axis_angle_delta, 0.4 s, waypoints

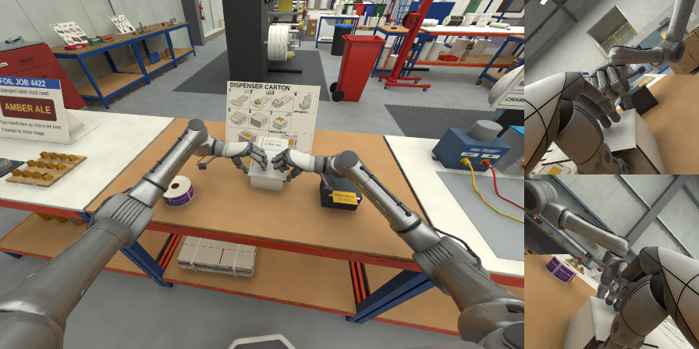R 643 -97 951, 29 67 -68, 15 67 73, 39, tips 9 -9 131, 23 45 69, 7 47 80, -11 43 71. L 676 -46 942, -13 -65 -75, 19 73 -66, 53, tips 11 -3 134, 25 -72 136, 7 -72 135, -13 -74 133. Base. Camera 138 -8 1428, 72 -7 -69, -9 -100 0

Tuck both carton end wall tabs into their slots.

right position: 0.0 -0.2 -0.1; rotation: 0.99 -0.01 0.12 0.2; gripper: 3.6; thumb: 0.1 0.3 0.1; index: 0.0 0.0 0.0; middle: 0.0 0.0 0.1; ring: 0.0 0.0 -0.1
left position: -0.1 -0.2 -0.3; rotation: -0.98 0.19 -0.01 2.3; gripper: 5.1; thumb: -0.1 -0.1 0.0; index: 0.0 0.0 0.0; middle: 0.0 0.0 0.0; ring: -0.2 0.7 -0.2
base: 0.0 0.0 0.0
